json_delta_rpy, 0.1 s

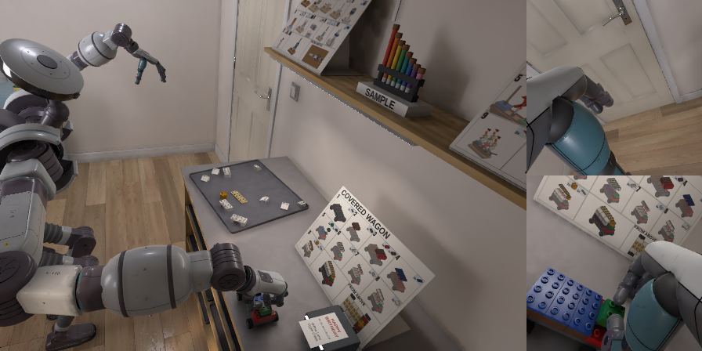R 618 -837 79, 5 -3 -100, 98 -18 6, 6, tips 24 39 133, 26 76 135, 9 54 83. L 599 481 329, 0 0 -100, -98 -18 0, 119, tips 21 14 152, 30 -130 154, 6 -130 154. Camera 269 -1279 866, 46 71 -53, 87 -47 11

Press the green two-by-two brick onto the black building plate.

{"right": {"position": {"x": 0.0, "y": 0.1, "z": -0.8}, "grip": 0.02}}
